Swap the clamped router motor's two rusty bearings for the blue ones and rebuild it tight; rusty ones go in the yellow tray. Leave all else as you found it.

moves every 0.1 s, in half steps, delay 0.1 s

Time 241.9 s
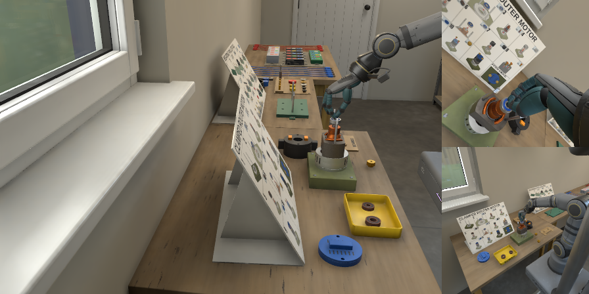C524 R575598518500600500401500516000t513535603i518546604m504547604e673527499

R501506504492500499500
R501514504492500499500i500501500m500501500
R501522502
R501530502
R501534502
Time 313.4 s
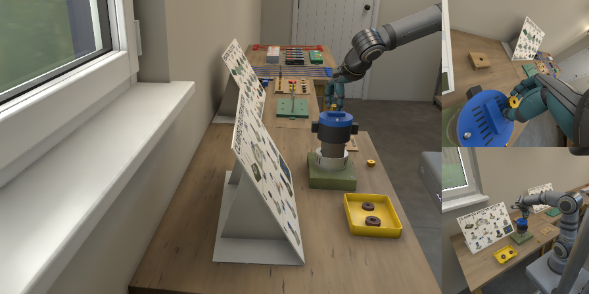C524 R576596528501600499465501594030t513518605i518561605m503560605e660527503

R500496500501372502500
R498496501501384502500
R498498504500392503500
R498498504501396502500
R498500504500396500500
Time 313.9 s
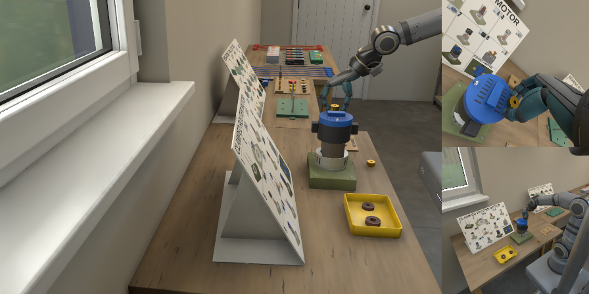C524 R577596527501600500405501530030t513518605i518561605m503560605e675527502

R497498502501408502500
R497498502500438503500
hold
hold
R500500500
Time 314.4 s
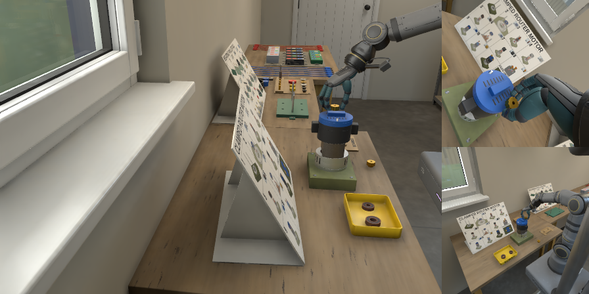C524 R576595528500600500402500481030t513518605i518561605m503560605e671527507

hold
Rt500506500i500495500m500496500
Rm500495500
Rt500506500i500495500m500495500
Rt500501500i500494500m500495500
Ri500495500m501500500
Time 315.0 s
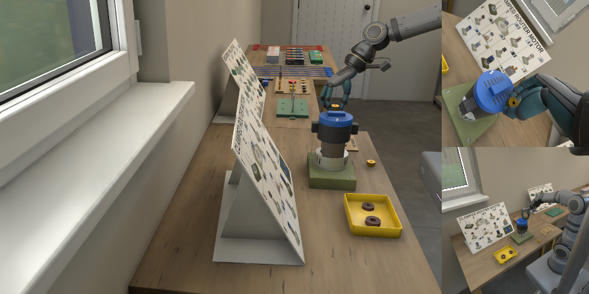C524 R577595528500600500402500480021t513523605i518555605m503556605e671527507

Rt500504499i500498499m500499499
Rt501513497i499495498m500497499
Rt501518495i499492497m500494498
R498500501500512500500t501516495i499491497
R498500501500544500500
R498500501500576500500
R498500501500594500500
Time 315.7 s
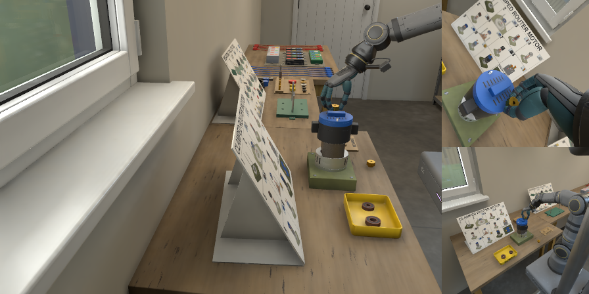C524 R577595528500600500401500484017t513524605i518553605m503555605e672527506

R497500502500600500500t501515495i499490497m500493498
R497500502500604500500t502517494i499488496
R497500502500612500500t502519494i499487496m501492497
R498500504501620502500t502519493i499486495
R498500504501626502500m501491496
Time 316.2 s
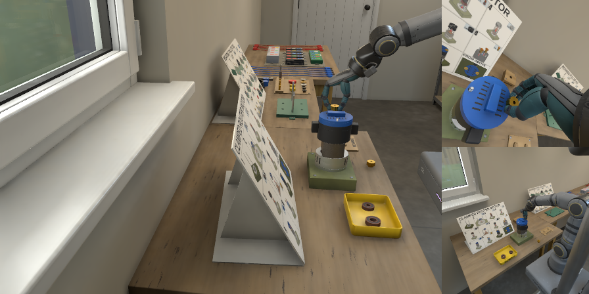C524 R576595528501600500414501551017t513525604i518554605m503556605e673527501

R500500503501628502500
R500500503501630502500
R501498502502616499500
R501498502502578499500
hold
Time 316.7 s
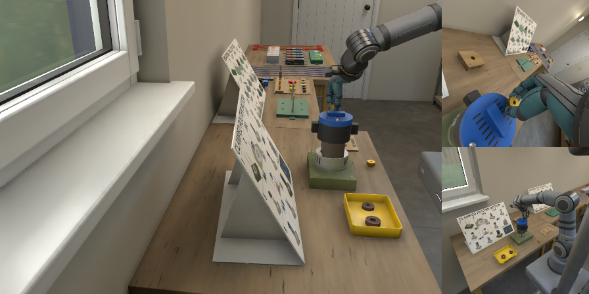C524 R575595528500600500498500600017t511525604i518553605m503556605e655528504

Rt503519494i500489497
R509500499500504500500
hold
R507500500
hold
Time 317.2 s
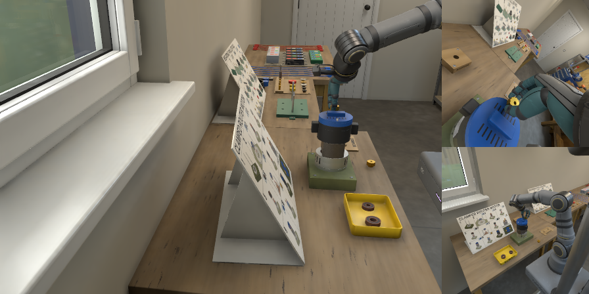C524 R575595528500600501515499599015t513526604i519551605m504556605e650530505

R506500501497514500500
R506500501497558500500
R507500502497590500500
R507500500499578498500
hold
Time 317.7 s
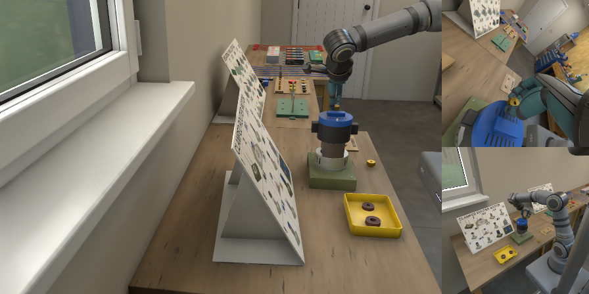C524 R575595529500600500547500589015t512526604i519551605m504556605e644532506

Rt504519493m500489496
hold
hold
R508500497498532501500
R508500497498558501500
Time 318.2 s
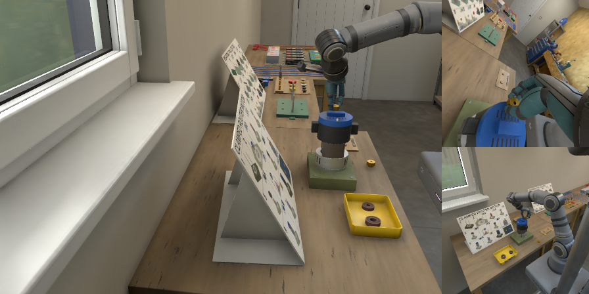C524 R575595529500600501556499583015t512526604i519551605m503556605e640534507

R508500497499554498500
R505500496499532498500
hold
R507498492
hold
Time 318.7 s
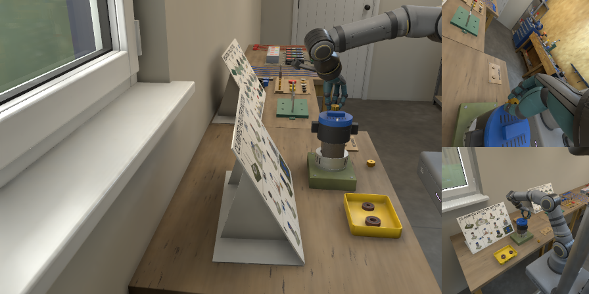C524 R575595530500600501577499564012t516527604i519549605m503556605e635537508

hold
R507498492497496500500t500509497i499497498m500495498
R507498492497486500500t499500500i500500501m500499500
R506498491497450500500t500499500i500501500m500501500
R506498491498412501500t499499500i500501500m500502500
R504500492498384501500t499498500i500501499m500502500
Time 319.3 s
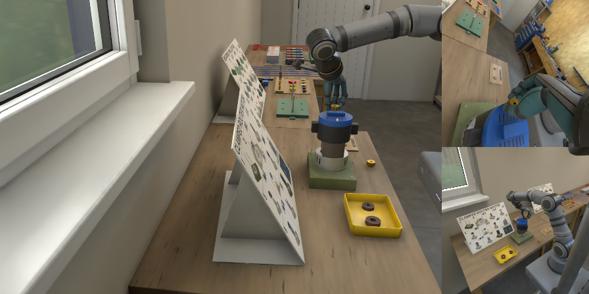C524 R576595529500600501570499571016t517526604i519551605m503557605e637536508

R504500495500372500500t498498500i500501499m500503500
R502500496499368498500t497494500i499506499m500504500
R500500497499368498500t496494500i499507500m500502500
R500498497500368500500i498507500
R501498502501376502500t498498500i498503500
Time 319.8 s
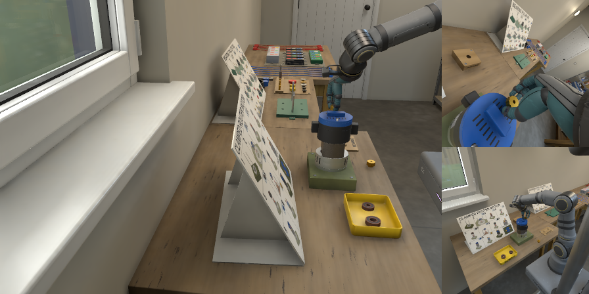C524 R576596528500600500497500600026t515521604i519557605m503561605e658528503

R501498502501414502500i499500500
R500498503501456502500
hold
hold
hold
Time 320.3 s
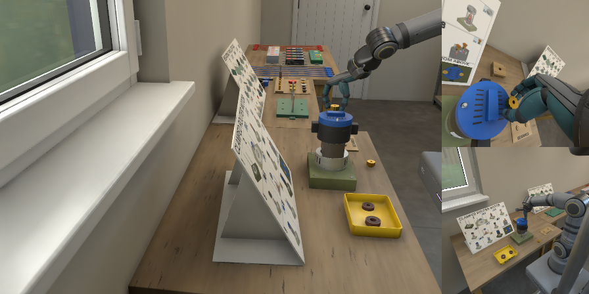C524 R576595528500600501435499576031t513518604i518561605m503561605e670527500

Rt500503500i500498500m500497500
Rt500505500i500496500m500495500
Rm500495500
Rt500504500i500496500m500495500
Rt500504500i500496500m500495500
Rt500501500i500496500m500500499
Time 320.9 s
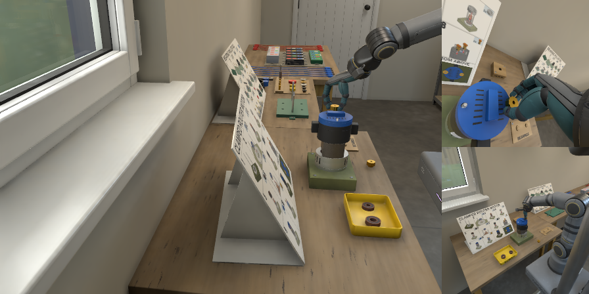C524 R576595528500600500435500576020t513523605i518556605m503555606e670527501

Rt500503499i500499500m500498499
Rt501511497i500495498m500495498
Rt501514496i500492498m500494498
hold
R498498501500506500500t501513496i499492498m501494498
R498500501500534500500
R498500501499568498500
R498500501500592500500m500493498
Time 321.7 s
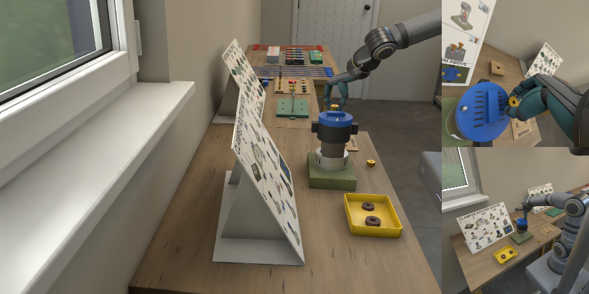C524 R576595528500600500443500582018t512524604i518554605m504555605e669527501

R500500503500596500500t503515495i499491497m500492497
R502500503500570500500t503516495i499491497m500490497
R505500504500538500500t504518494i499490497m500489496
Rt505518494
Rt506518494
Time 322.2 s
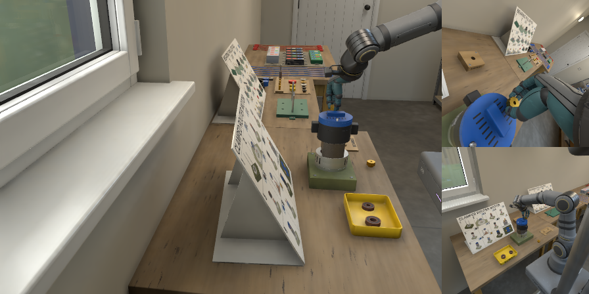C524 R575595528500600500491500600017t510525604i518553605m503556606e657528503

hold
hold
R504500502500532500500
R504500502500558500500
R504500502499554498500
R506500501500532497500
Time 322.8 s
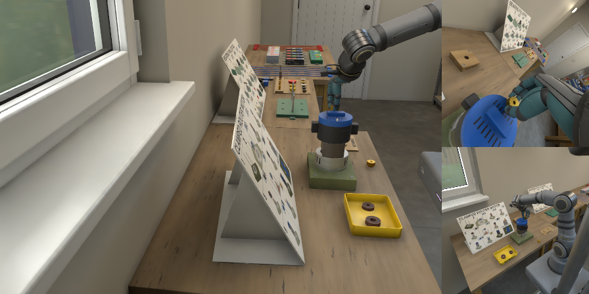C524 R575595528499600500506500600016t514526604i518553605m503556606e653529504

hold
hold
hold
R507498500t502513496i499494498m500492497
Rt501504499i500498499m500497499
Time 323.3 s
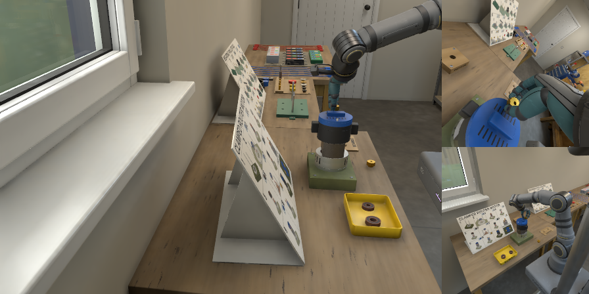C524 R575595528500600501519499598015t514526604i518552605m503556606e649530505

R507496500t500499500i500501500m500501500
R507492500t500499500i500501500m500501500
R504478499t500499500i499501500m500502500
R503464500498496501500t500498500i499501500m500502500
R496460505498478501500t500495500i500505500m500505500
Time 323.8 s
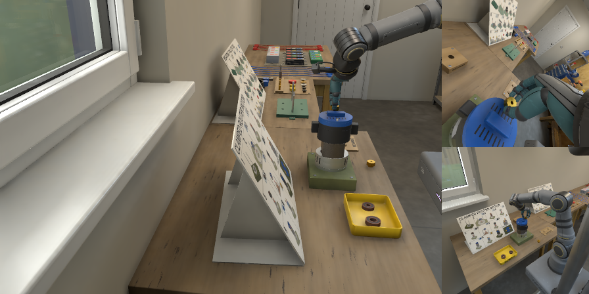C524 R576593528500600501520499598021t514523604i519556605m503558606e650530505

R489466513500452500500t499493500i500507500m500505499
R475480533500422500500
R462496553500398500500
R453516571500384500500m501500500
R458534578500380500500
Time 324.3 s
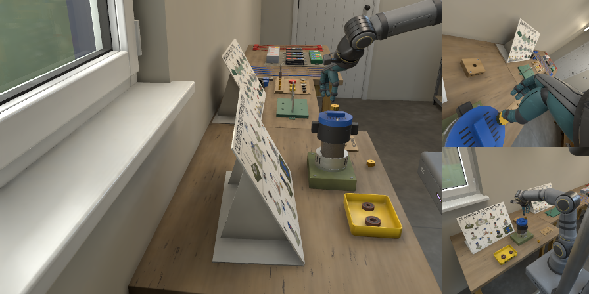C524 R571589534500600499472501596034t513516604i518562605m503563605e657528504

R476546569500388500500
R496550555500400503500
R520554537501412504500
R541556522501420504500
R557558510501424502500
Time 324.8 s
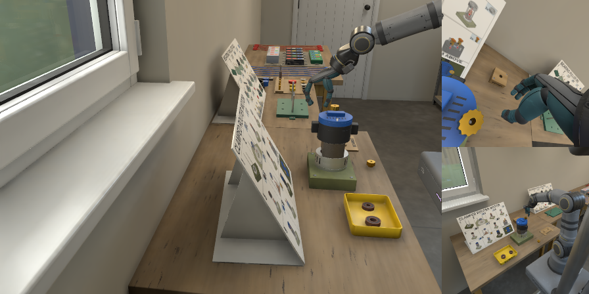C524 R569599545501600499412501548034t513516604i518563605m504563605e661527506

R572560497501422502500
R587566484501420502500
R596566472500420503500
R600566464500422503500
R602566460498424501500
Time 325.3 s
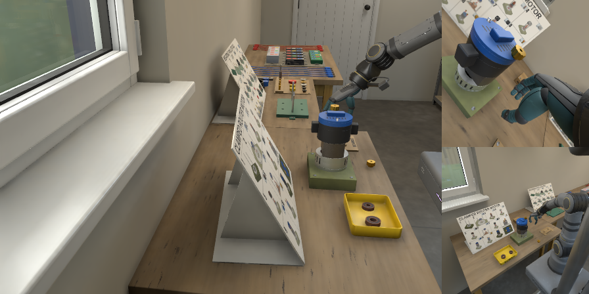C524 R587613543500600500400500493034t513516604i518563605m504563605e665527506

R601568456500422500500
R594572459500418500500
R583576462499412498500
R562570472499422498500
R535558484499440498500
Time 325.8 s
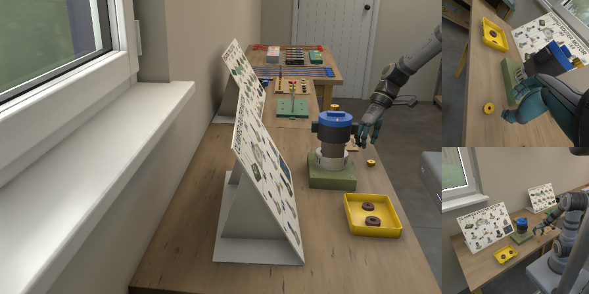C524 R606627535499600500418500443034t513516604i518563605m504563605e664527509

R514538492500464500500
hold
R500506500
hold
hold
hold
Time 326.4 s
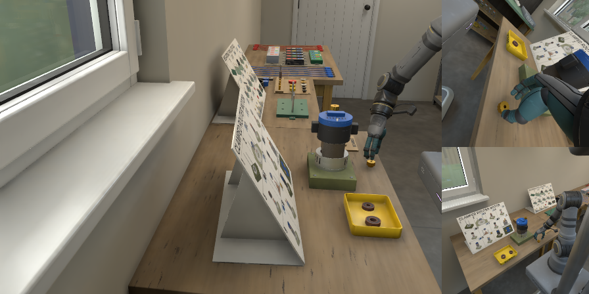C524 R611635533499600500437500422034t513516604i518563605m504563605e657529515

hold
R500514503
R498528504
R498540504
R498540501
R500528500
hold
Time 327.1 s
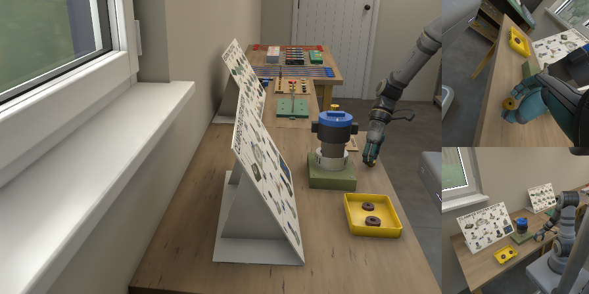C524 R611641533500600500437500422034t513516604i518563605m504563605e653531519

hold
hold
R498500501
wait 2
Rt500504500i499495500m500495500
hold
Rt500504500i500495500m500495500
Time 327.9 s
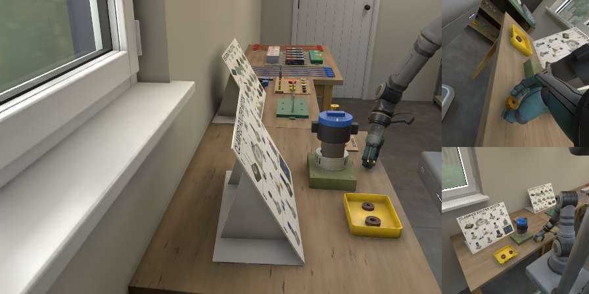C524 R611642533500600500437500422032t513517604i518562605m504562605e652532520

Rt500504500i500495500m500495500
Ri500495500m500495500
Rt500503500i500495500m500495500
Rt500499500i500499500m500495500
Rt500507499i500496499m500498499
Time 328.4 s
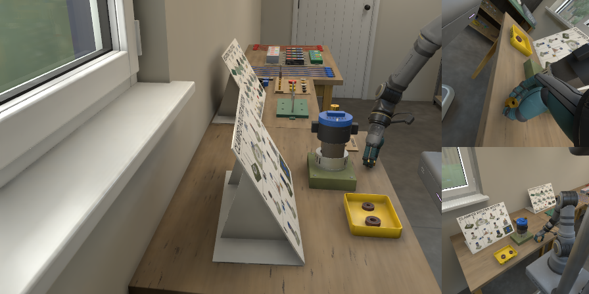C524 R611642533500600500437500422021t513521604i518554606m504554606e652532520

Rt501515496i500491497m500497498
Rt501519494i499490496m500496497
R500490500499498498500t501517495
R500470500499494498500t501517495i499488496m500493498
R497442500500484500500
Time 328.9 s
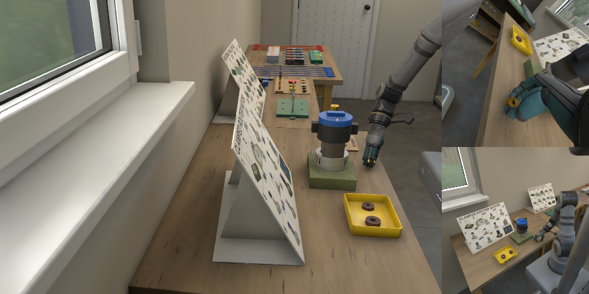C524 R611642533500600500437500422018t513523604i517553605m504554605e652532519

R494412499500468500500
R492390496500454500500
R487374492500442500500t501519494i499487496m500493497
R478370487500434500500t501520494
R469370481500430500500
